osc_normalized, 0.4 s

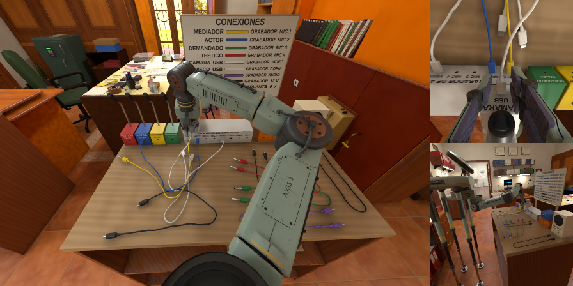R 776 102 114, 24 2 -97, -5 100 1, 28. Base. Head 0 41. Camera 240 0 507, 75 0 -66, 0 -100 0

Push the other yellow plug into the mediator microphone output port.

[-0.160, 0.056, 0.163, 0.000, -0.001, 0.042, 0.53, 0.000, 0.000, 0.000, 0.000, 0.000]
